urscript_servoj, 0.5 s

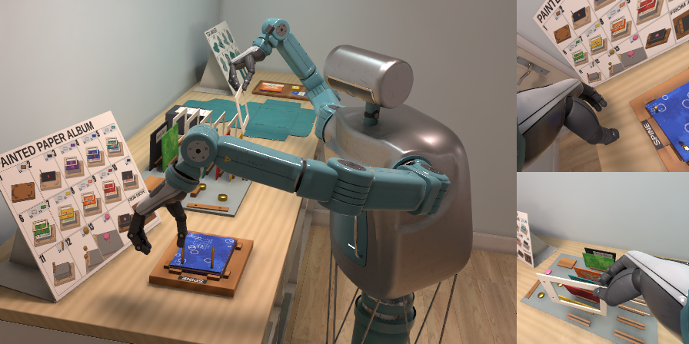R joints 113 111 -47 110 118 -96 57, 336 -454 254, 14 64 -76, 85 -47 -24, 0, tips 15 40 123, 21 51 125, 5 52 124. L joints 122 30 -93 52 96 -77 4, 703 261 121, -19 6 -98, -93 30 20, 50, tips 15 -14 124, 21 -79 125, 4 -79 125. Torso joints 153. Base. Camera 933 1384 717, -32 -88 -35, -95 31 9
servoj([1.9715, 1.9448, -0.8123, 1.9187, 2.0619, -1.6834, 0.9964]) # right
rq_move(255) # right
set_thumb([0.015, 0.040, 0.123]) # right
set_index([0.021, 0.051, 0.125]) # right
set_middle([0.005, 0.052, 0.124]) # right
servoj([2.1257, 0.5290, -1.6213, 0.9011, 1.6694, -1.3434, 0.0718]) # left
rq_move(122) # left
set_thumb([0.015, -0.014, 0.124]) # left
set_index([0.021, -0.079, 0.125]) # left
set_middle([0.004, -0.079, 0.125]) # left
set_torso([0.153])
set_base([0.000, 0.000, 0.0000])

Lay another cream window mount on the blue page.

servoj([1.8266, 1.6334, -0.6822, 2.0124, 2.0197, -1.7347, 1.4422]) # right
set_thumb([0.020, 0.074, 0.104]) # right
set_index([0.019, 0.027, 0.111]) # right
set_middle([0.005, 0.041, 0.118]) # right
servoj([2.1252, 0.5288, -1.6210, 0.9000, 1.6698, -1.3433, 0.0710]) # left
